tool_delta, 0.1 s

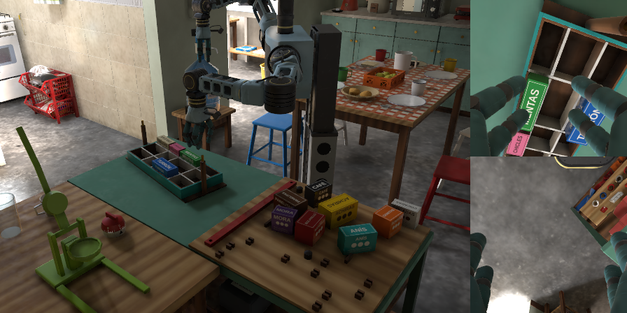R -149 474 1967, 0 100 0, 1 0 -100, 112, tips 19 -66 131, 19 66 131, -19 66 131, -19 -66 131. L -138 626 1368, -2 100 0, -54 -1 -84, 41, tips 19 29 131, 19 -28 131, -19 -28 131, -19 28 131. Base. Camera 779, -1 45 89, 100 2 0

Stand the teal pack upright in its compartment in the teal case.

R500500500500500500500 L572522483500502489499i500500500m500500500r500500500 B500500500
